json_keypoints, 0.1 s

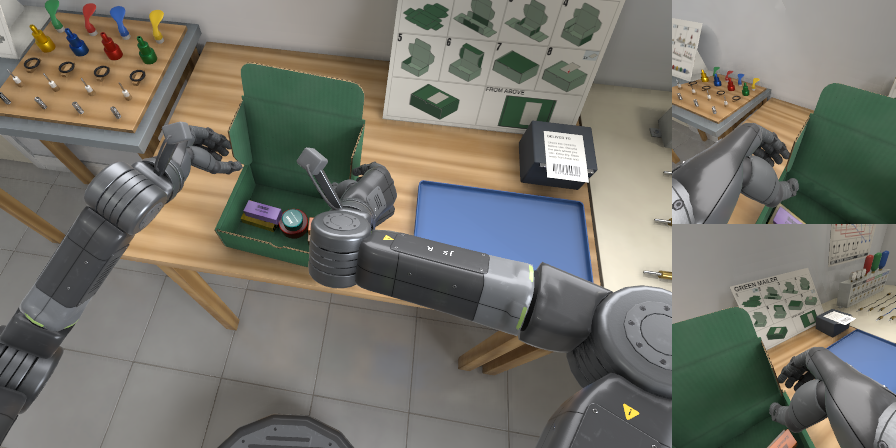R 584 -149 968, 58 38 -72, 55 -84 0, 30, tips 15 24 124, 21 68 125, 4 69 125, -13 70 122, -27 71 109. L 629 57 967, 36 -59 -72, -85 -52 0, 29, tips 15 -24 125, 21 -68 125, 3 -69 125, -12 -70 122, -27 -71 109. Base. Camera 213 -151 1528, 46 3 -89, 4 -100 -1
{"right": {"points": [514.0, -194.1, 1054.3, 570.2, -127.8, 967.9, 597.4, -169.4, 967.9], "thumb": [14.8, 23.9, 124.4], "index": [21.0, 68.2, 125.3], "middle": [3.9, 68.9, 125.4], "ring": [-12.5, 69.6, 121.7], "little": [-27.1, 71.5, 109.1]}, "left": {"points": [585.5, 126.9, 1054.3, 608.1, 43.6, 967.3, 650.1, 69.4, 967.5], "thumb": [15.1, -24.4, 124.7], "index": [20.6, -68.5, 125.3], "middle": [3.4, -68.9, 125.5], "ring": [-12.1, -69.9, 121.9], "little": [-27.4, -71.4, 109.1]}, "base": [0.0, 0.0, 0.000]}

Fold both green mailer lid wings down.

{"right": {"points": [512.3, -186.3, 1052.8, 578.5, -124.6, 970.1, 601.3, -169.2, 970.3], "thumb": [14.6, 23.1, 124.7], "index": [20.3, 68.7, 125.3], "middle": [3.9, 69.0, 125.5], "ring": [-12.5, 69.8, 121.7], "little": [-27.2, 71.6, 109.1]}, "left": {"points": [580.5, 120.1, 1052.9, 614.0, 36.8, 969.6, 652.9, 66.7, 969.8], "thumb": [15.0, -24.5, 124.7], "index": [21.5, -69.2, 125.0], "middle": [3.4, -69.0, 125.4], "ring": [-12.1, -70.0, 121.8], "little": [-27.0, -71.4, 109.1]}, "base": [0.1, 0.0, 0.000]}
